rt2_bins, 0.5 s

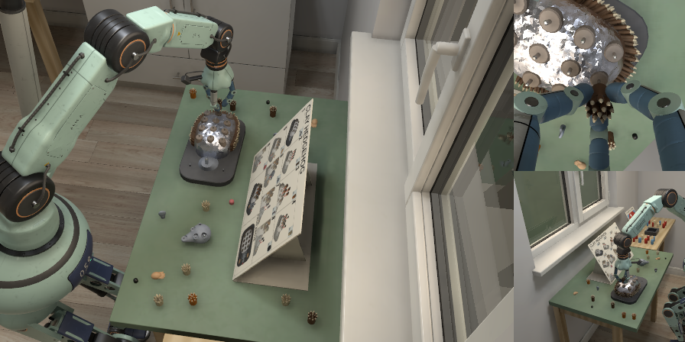R 301 507 126, 0 0 -100, 8 100 0, 13, tips 0 -15 146, 13 7 146, -12 7 146. Base. Camera 545 -599 1210, -7 62 -78, 99 14 2

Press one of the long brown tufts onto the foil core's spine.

0 127 127 123 128 128 128 255 128 128 128 128 128 128 128 128 128 128 128 128
